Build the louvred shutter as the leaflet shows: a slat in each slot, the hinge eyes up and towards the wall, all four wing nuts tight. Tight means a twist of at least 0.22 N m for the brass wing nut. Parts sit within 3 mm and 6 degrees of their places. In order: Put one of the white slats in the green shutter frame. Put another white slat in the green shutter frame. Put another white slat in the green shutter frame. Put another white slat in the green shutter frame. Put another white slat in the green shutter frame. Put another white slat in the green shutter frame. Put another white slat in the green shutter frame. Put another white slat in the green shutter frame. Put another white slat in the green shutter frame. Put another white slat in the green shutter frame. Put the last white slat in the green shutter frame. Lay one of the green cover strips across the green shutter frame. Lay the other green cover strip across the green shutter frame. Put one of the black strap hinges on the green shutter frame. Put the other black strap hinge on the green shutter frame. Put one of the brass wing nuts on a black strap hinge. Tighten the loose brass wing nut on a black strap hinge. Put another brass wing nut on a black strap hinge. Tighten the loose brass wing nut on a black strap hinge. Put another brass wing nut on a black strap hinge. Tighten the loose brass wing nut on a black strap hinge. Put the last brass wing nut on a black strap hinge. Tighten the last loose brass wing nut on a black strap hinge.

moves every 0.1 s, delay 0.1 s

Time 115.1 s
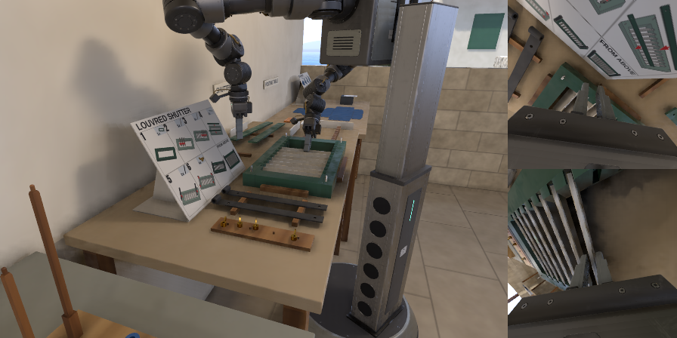C522 R558607560480582447529557577015e608526641 L489579515500600500486500599015e457480474

R509467538502506498500
R504476545504512497500
R501487548505516496500e519477521
R500492549505518496500e518479518
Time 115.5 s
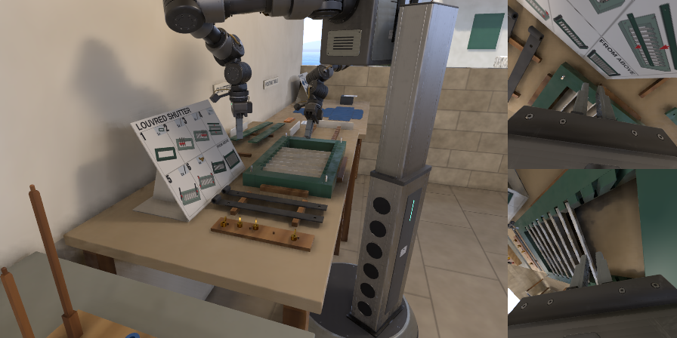C522 R560595576476585452540553575015e615515652 L489579515500600500486500599015e457480474

R500494549505518496500e518482515
R501495551506518495500
R501495552506518495512
R503495551505518495500
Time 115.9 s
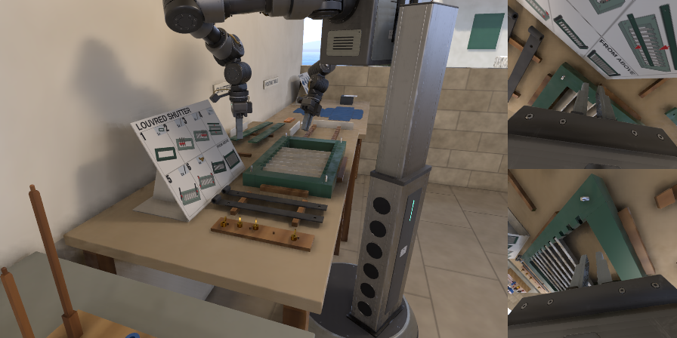C522 R560593596471589466561545566015e622508658 L489579515500600500486500599015e457480474

R504495549505518495500
R504494549505519494500
R502493550504519494500
R502493550504519493500
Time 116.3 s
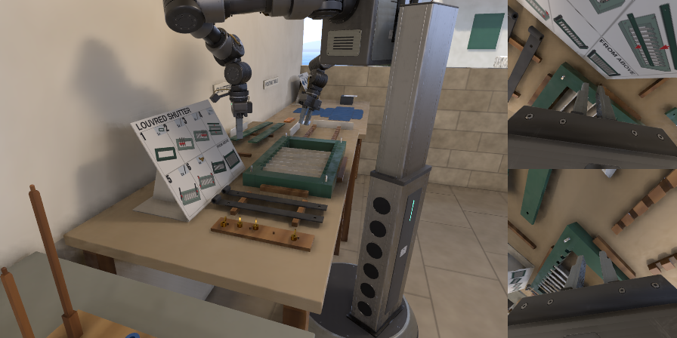C522 R561590616471593479579536550027e628502662 L489579515500600500486500599015e457480474

R502494549503518493500
R502495547503518493500e499485504
R503494549503518493500e499484504
R504493549502518493500e498486503
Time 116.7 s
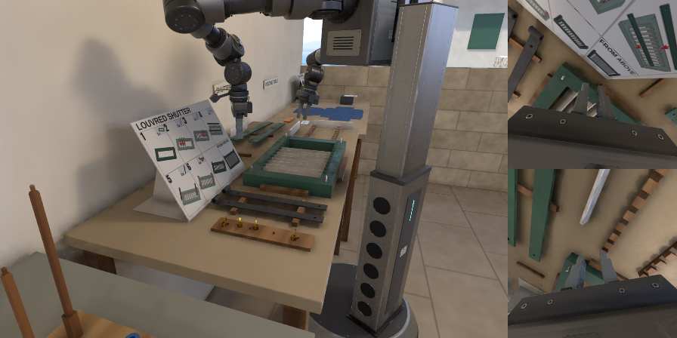C522 R562588636476597490592526529027e630496665 L489579515500600500486500599015e457480474

R504493550501519493500e497488502
R504493549501519493500e493490501
R504494547501518493500e490491500
R503494547501518493500e487492499
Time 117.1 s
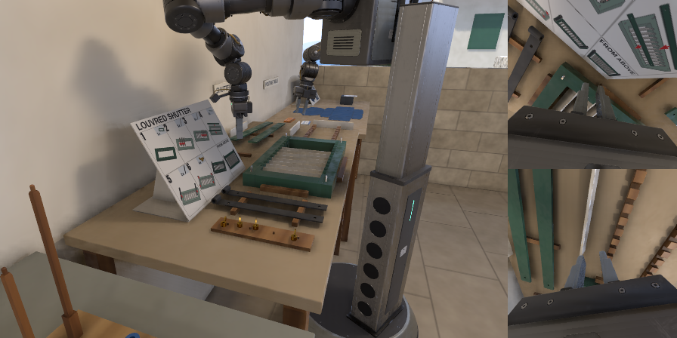C522 R564585656484599497599516505027e629490666 L489579515500600500486500599015e457480474

R502493547500518493500e484491498
R503493546500518492500
R504494543500517493500
R504495538500515494500
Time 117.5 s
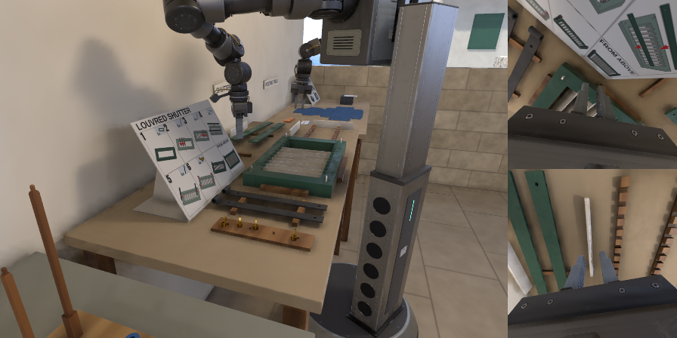C522 R564583675494600500598506480027e623487665 L489579515500600500486500599015e457480474

R504497530500512495500
R501497521500508497500
R500497512501504498500
R500498505501502499500
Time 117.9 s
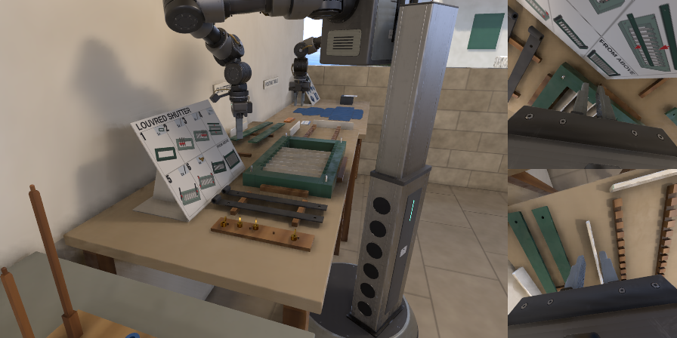C522 R565581686500600499594500465027e616486662 L489579515500600500486500599015e457480474

hold
hold
hold
hold
R496508492
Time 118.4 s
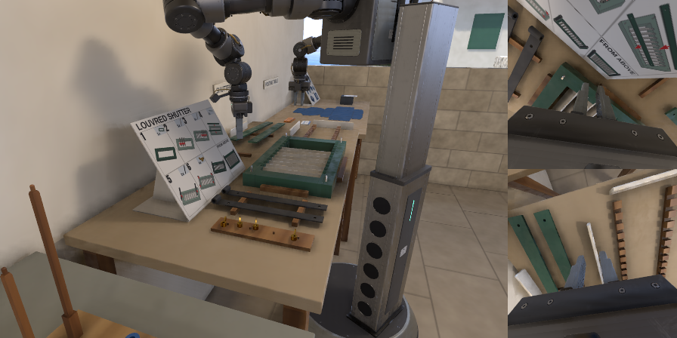C522 R565581687500600500593500464027e615486662 L489579515500600500486500599015e457480474

R491517483
R488529473500499500500
R488536469
R489540471
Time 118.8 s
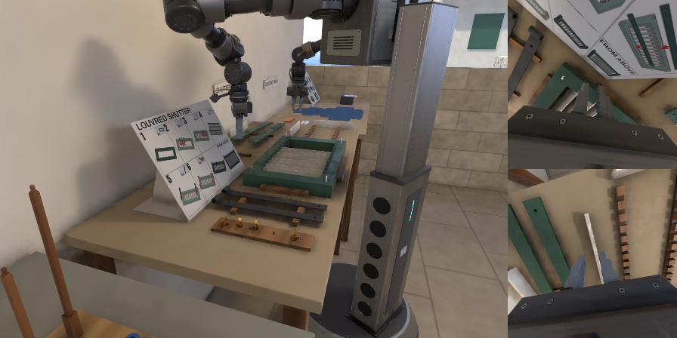C522 R562589679500600500594500465027e613490660 L489579515500600500486500599015e457480474

R491540477
R495539485
R498536492
R499528498
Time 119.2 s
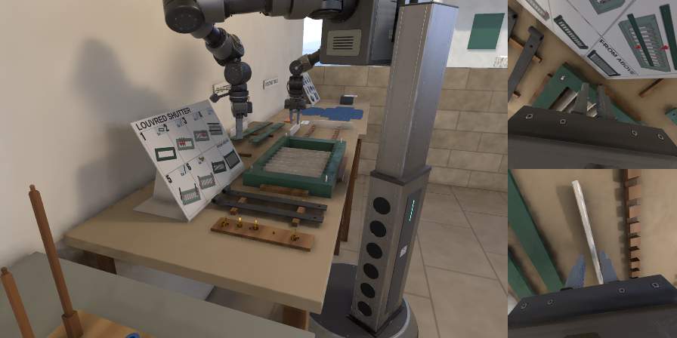C522 R559605671500600500594500465027e608502655 L489579515500600500486500599015e457480474

R499518500
R500509500
hold
hold
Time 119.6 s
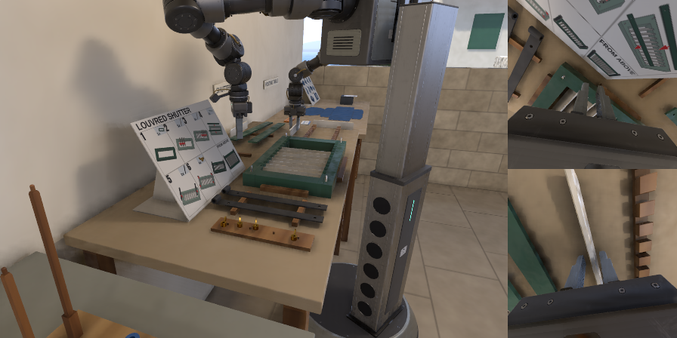C522 R559612670500600500594500465027e605507650 L489579515500600500486500599015e457480474

R501499500500500500473
hold
hold
hold
hold
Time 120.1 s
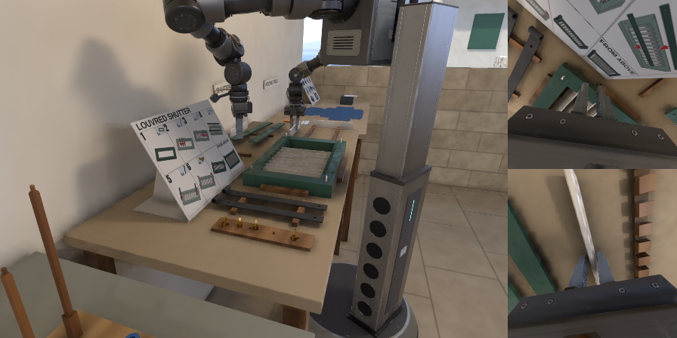C522 R559612670500600500594500465011e605507651 L489579515500600500486500599015e457480474

R500500500
hold
hold
R500486500
R500473497500499501500
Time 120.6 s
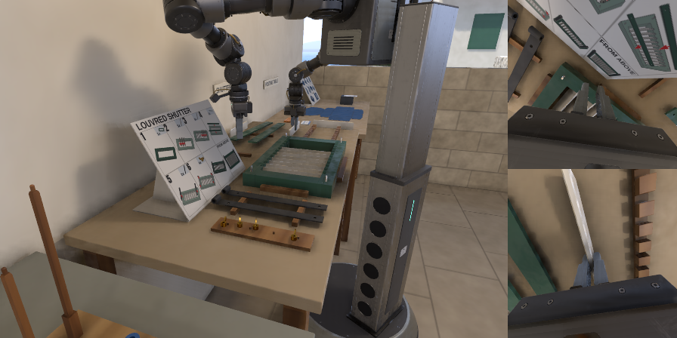C522 R559612670500600500594500465007e605507651 L489579515500600500486500599015e457480474

R501466490500494503500
R503470479500488504500e526477520
R503479472501484506500
R502490468501482507500
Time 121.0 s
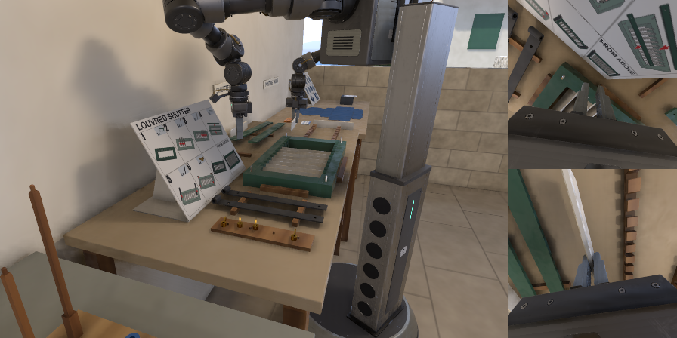C522 R559599665496600501597504475007e613500658 L489579515500600500486500599015e457480474

R501497466501482507500
R500497465501482507500
R501497463500482507500
R502496461499482507500
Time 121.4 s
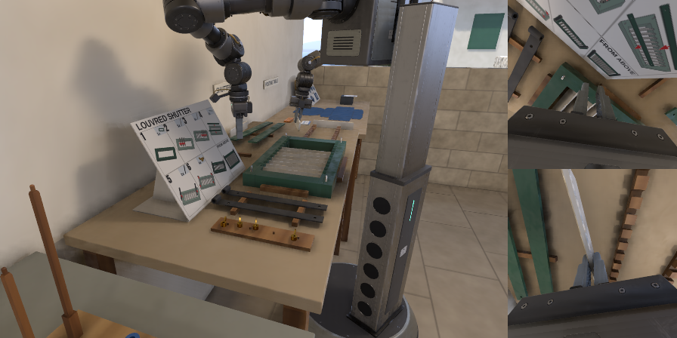C522 R560597651486599501599514500007e621498661 L489579515500600500486500599015e457480473

R502496461499482507500
R501496462499482507500
R500496462499482507500
R500496461498482508500e506502501
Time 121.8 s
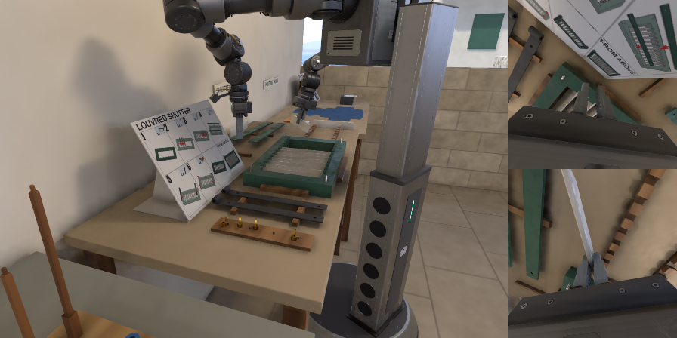C522 R560596636477597495594524525007e625499662 L489579515500600500486500599015e457480474

R501496461498482507500e505502501
R502495462497481507500
R502495463497481507500
R502496463496482506500
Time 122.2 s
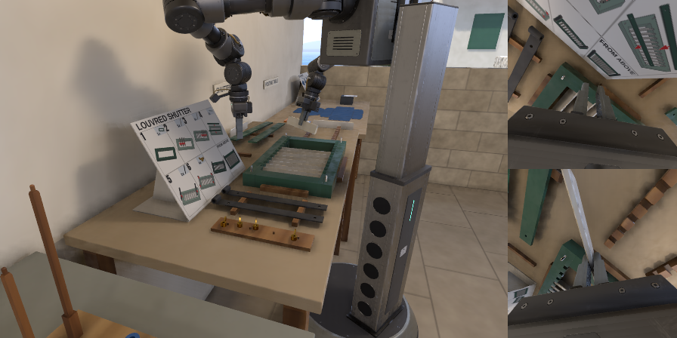C522 R561594620470594485581534547007e627500662 L489579515500600500486500599015e457480474

R501495462496482506500
R501494461495482506500
R502495462495482506500
R503495462495482506500
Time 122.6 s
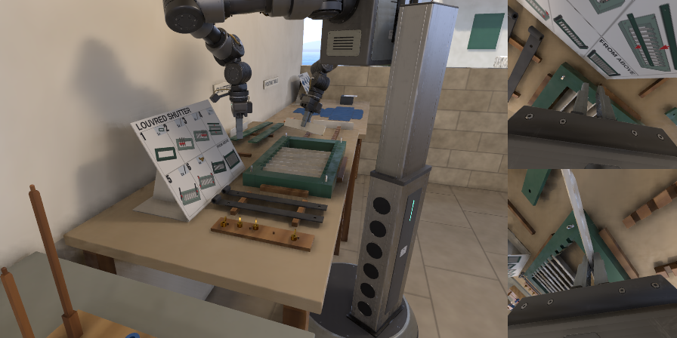C522 R561592605468590472564543563007e628503662 L489579515500600500486500599015e457480474

R504495462495482505500
R504495461494482505500e489505495
R502498459494482505500
R500502459495483504500
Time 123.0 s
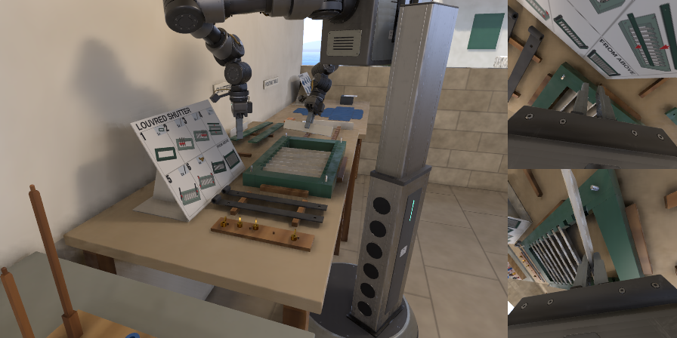C522 R563590590470585457543552574007e625506660 L489579515500600500486500599015e457480474

R498509464496487503500
R497514472497492502500
R497515482
R498512491500499501500
